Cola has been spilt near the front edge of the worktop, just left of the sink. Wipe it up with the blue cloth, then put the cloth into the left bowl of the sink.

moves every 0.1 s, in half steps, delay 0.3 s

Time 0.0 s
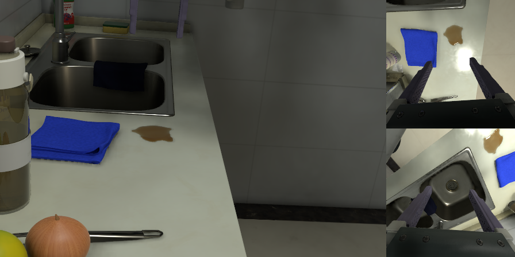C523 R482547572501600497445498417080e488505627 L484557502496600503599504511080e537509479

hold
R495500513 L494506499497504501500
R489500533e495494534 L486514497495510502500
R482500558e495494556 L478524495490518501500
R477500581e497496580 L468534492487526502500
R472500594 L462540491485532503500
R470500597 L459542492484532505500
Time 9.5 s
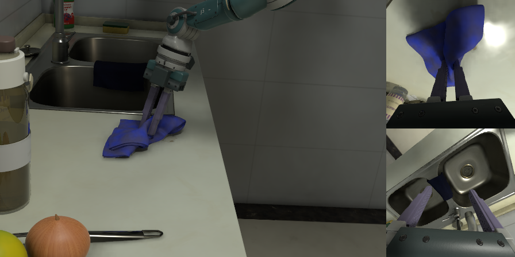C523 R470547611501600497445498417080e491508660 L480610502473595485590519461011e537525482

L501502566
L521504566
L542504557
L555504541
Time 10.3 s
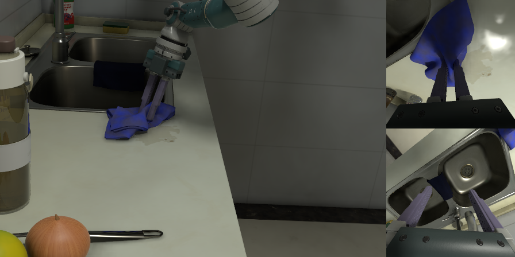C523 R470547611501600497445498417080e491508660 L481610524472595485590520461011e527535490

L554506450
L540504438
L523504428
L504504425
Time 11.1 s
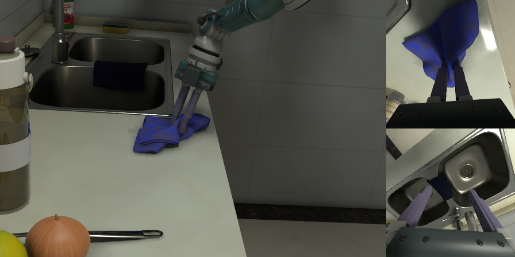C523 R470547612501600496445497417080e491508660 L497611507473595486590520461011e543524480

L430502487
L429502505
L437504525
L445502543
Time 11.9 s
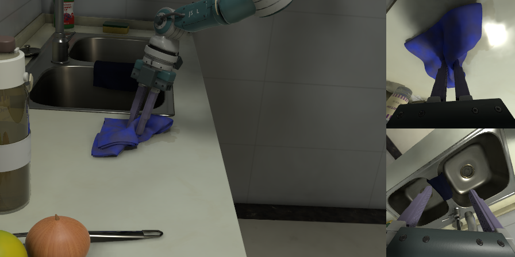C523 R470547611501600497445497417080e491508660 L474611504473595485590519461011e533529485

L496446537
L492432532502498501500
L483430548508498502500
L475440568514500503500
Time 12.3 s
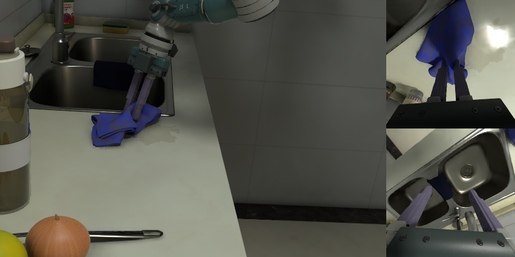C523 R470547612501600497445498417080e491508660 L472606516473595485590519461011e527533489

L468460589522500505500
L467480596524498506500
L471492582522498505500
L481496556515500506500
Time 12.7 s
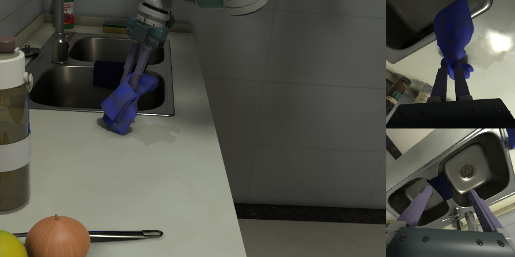C523 R470547611501600497445498417080e491508660 L468592527471595491590524463011e523531490

L491498529
hold
hold
L499500497502498501500
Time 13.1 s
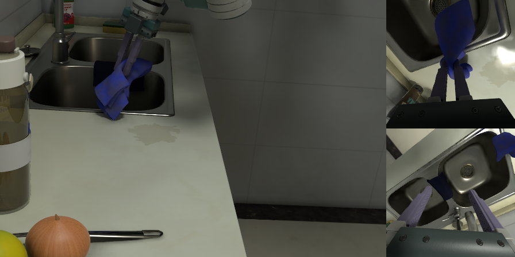C523 R470547611501600497445498417080e491508660 L463591543468595504589531467011e517534496

hold
hold
hold
hold
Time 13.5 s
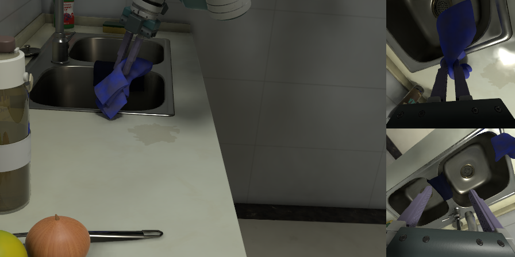C523 R470547611501600497445498417080e491508660 L463591543468595504589532467011e516534497

hold
hold
hold
hold
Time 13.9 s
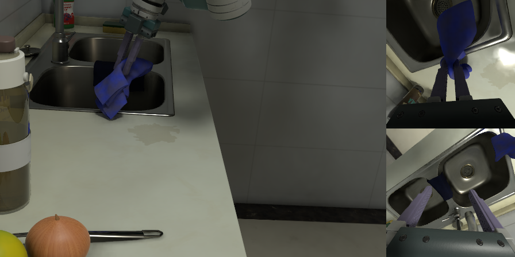C523 R470547611501600497445498417080e491508660 L463591543468595504589532467011e516534497

hold
L492502523504500500500
L482506550508500502500
L473508576512498504500
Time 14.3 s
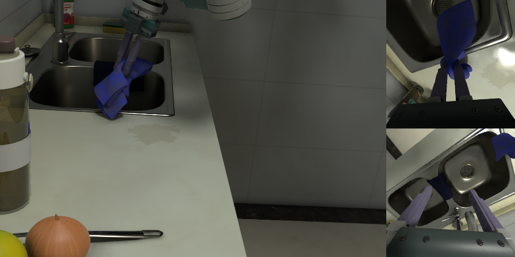C523 R470547611501600497445498417080e491508660 L463591543468595504589532467011e516534497

L468516592515498506500
L468536592516500504500
L472558581513500505500e483530557
L482580554509500505500
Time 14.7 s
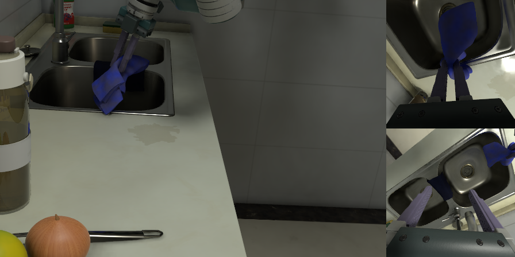C523 R470547611501600497445498417080e491508660 L458592555467594510589535470011e513537502

L489598533507500504500
L498606512
L501608503
L501610498
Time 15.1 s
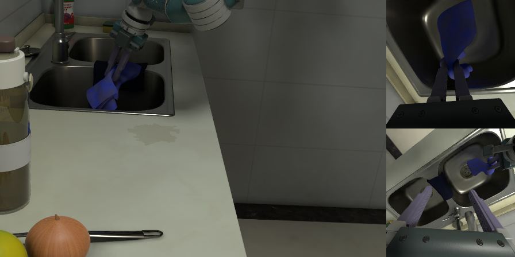C523 R470547612501600497445498417080e491508660 L453606569465592517588539473011e509543515

L501606498
L501592498
L500578500
L500560500
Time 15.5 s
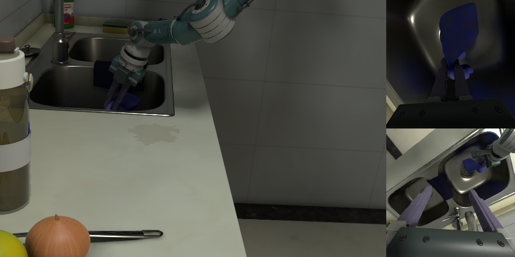C523 R470547611501600497445498417080e491508660 L453628571465592518588539473011e512551524

L501546498
L501526498
L499510497
hold
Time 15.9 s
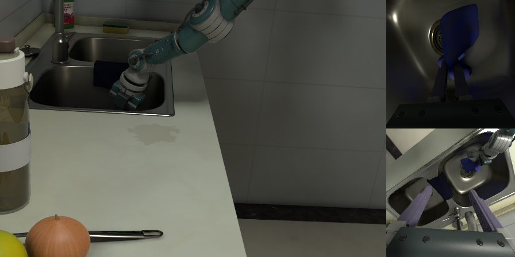C523 R470547611501600497445498417080e491508660 L453643571464592519588540473011e513554537

hold
hold
L500500500500500500529
hold
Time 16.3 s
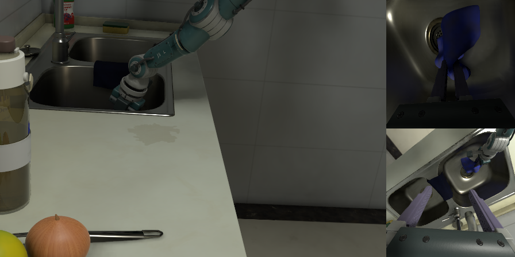C523 R470547611501600497445498417080e491508660 L453646570464592518588540473011e513554542

hold
hold
hold
hold
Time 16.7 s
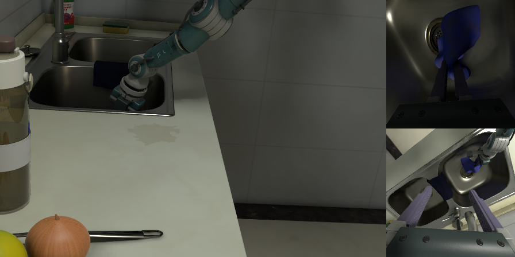C523 R470547611501600497445498417080e491508660 L453646570464592518588540473011e513554542

hold
hold
L500500500500500500540
L500488500
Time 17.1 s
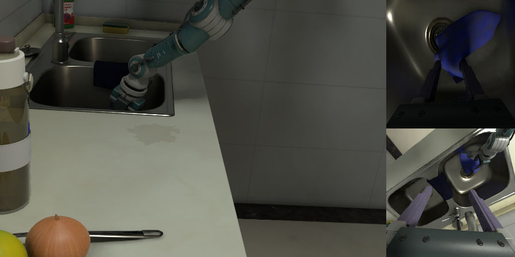C523 R470547611501600497445498417080e491508660 L453646570464592518588540473040e513554542

L502468501e495498445
L504446497
L506426497
L508412498
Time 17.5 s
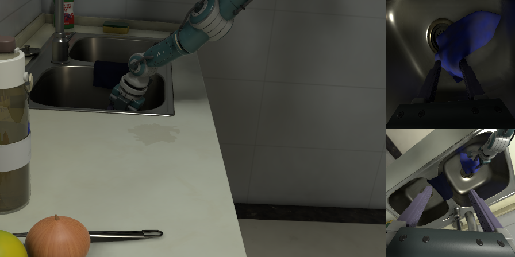C523 R470547612501600497445498417080e491508660 L453644571464592518588540473043e513554540

L506406497
L508404498
L514404496e492470452
L522408494
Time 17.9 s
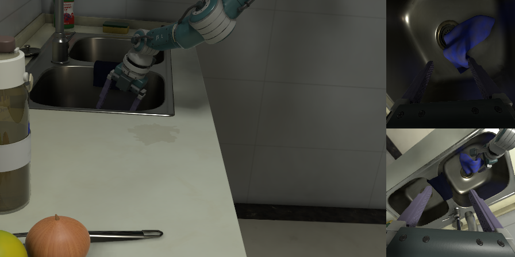C523 R470547611501600496445497417080e491508660 L455628570464591518588540473079e513552524

L528414490
L528430490
L522448494
L514470496
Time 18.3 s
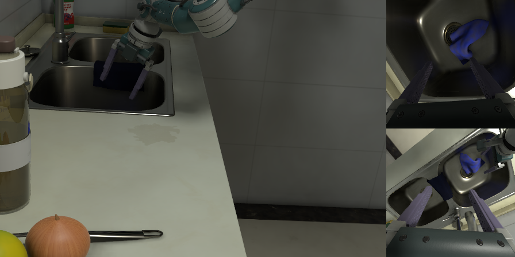C523 R470547611501600496445497417080e491508660 L459608569464591518588540473080e512546514

L505488498
L502498501
hold
hold
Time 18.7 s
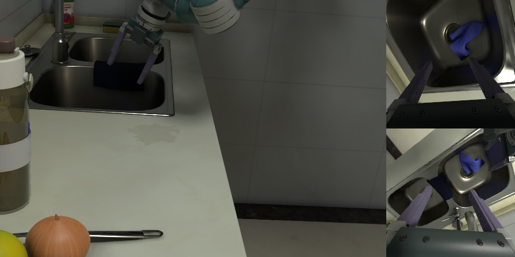C523 R470547611501600496445497417080e491508660 L463599567464591518588540473080e512543508

hold
hold
hold
hold
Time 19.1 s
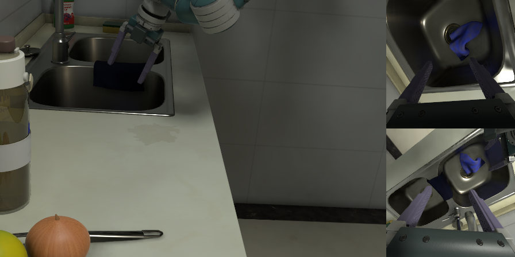C523 R470547611501600497445498417080e491508660 L463599567464592518588540473080e512543508

hold
hold
hold
hold
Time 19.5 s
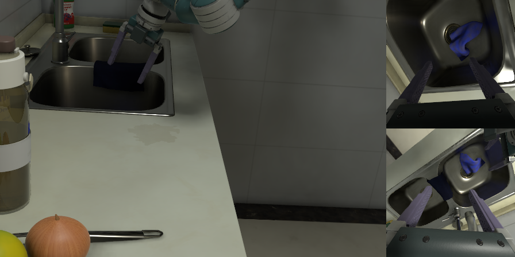C523 R470547611501600497445498417080e491508660 L463599567464592518588540473080e512543509

hold
hold
hold
hold
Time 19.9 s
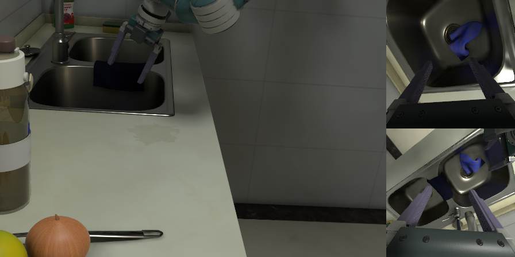C523 R470547611501600497445498417080e491508660 L463599567464592518588540473080e512543509

hold
hold
hold
hold
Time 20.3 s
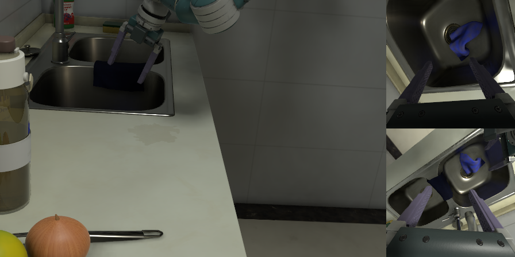C523 R470547611501600497445498417080e491508660 L463599567464592518588540473080e512543509

done
